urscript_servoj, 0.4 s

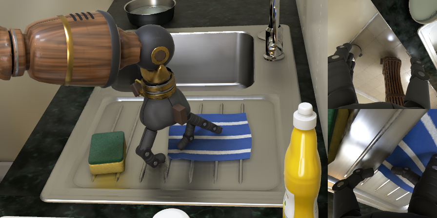R joints 7 34 66 36 -72 -16, 468 -525 4, 8 1 -100, 100 5 8, 34, tips 0 -27 129, 23 102 130, 0 25 131, -23 103 129. L joints 48 0 52 0 -100 90, 699 237 210, 0 0 -100, 0 -100 0, 126, tips 0 76 145, 23 -74 147, 0 -74 147, -23 -74 147. Torso joints 919. Camera 5 -1208 603, 48 71 -51, 79 -60 -10
servoj([0.1159, 0.5850, 1.1552, 0.6245, -1.2651, -0.2854]) # right
rq_move(186) # right
set_thumb([0.000, -0.027, 0.129]) # right
set_index([0.023, 0.102, 0.130]) # right
set_middle([0.000, 0.025, 0.131]) # right
set_ring([-0.023, 0.103, 0.129]) # right
servoj([0.8341, 0.0003, 0.9097, -0.0003, -1.7441, 1.5702]) # left
rq_move(0) # left
set_thumb([0.000, 0.076, 0.145]) # left
set_index([0.023, -0.074, 0.147]) # left
set_middle([0.000, -0.074, 0.147]) # left
set_ring([-0.023, -0.074, 0.147]) # left
set_torso([0.919])

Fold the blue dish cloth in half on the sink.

servoj([0.1236, 0.5793, 1.1379, 0.6203, -1.2572, -0.2934]) # right
set_index([0.023, 0.103, 0.129]) # right
servoj([0.8357, -0.0003, 0.9065, -0.0009, -1.7428, 1.5705]) # left
